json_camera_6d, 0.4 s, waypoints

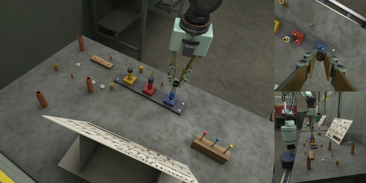R 159 -45 768, -6 65 76, 98 20 -9, 23. Base. Camera 699, 6 -64 -76
{"arm": {"position": [0.159, -0.045, 0.768], "rotation": [0.210, -0.738, 0.642, 0.976, 0.198, -0.092], "gripper": 0.023}, "base": [0.000, 0.000, 0.000]}

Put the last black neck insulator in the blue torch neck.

{"arm": {"position": [0.156, -0.024, 0.792], "rotation": [0.211, -0.739, 0.640, 0.976, 0.199, -0.092], "gripper": 0.000}, "base": [0.000, 0.000, 0.000]}
